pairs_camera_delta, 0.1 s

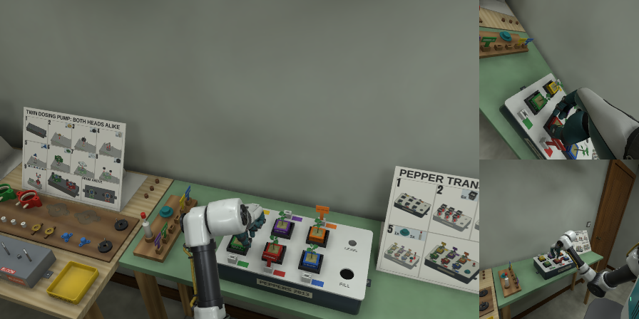R 22 200 1052, 26 75 60, 8 -64 76, 16, tips 15 31 124, 23 62 126, 6 62 125, -10 40 65, -21 39 59. Base. Camera 997, -6 -78 -63

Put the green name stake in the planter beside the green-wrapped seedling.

position x=-32 y=-11 z=+14 rotation rx=-1.0 ry=-8.8 rz=-5.0 thumb thumb_x=+0 thumb_y=-1 thumb_z=+0 index index_x=+0 index_y=+0 index_z=+0 middle middle_x=+1 middle_y=+0 middle_z=+0 ring ring_x=+0 ring_y=+0 ring_z=+1 little little_x=+0 little_y=+0 little_z=+0
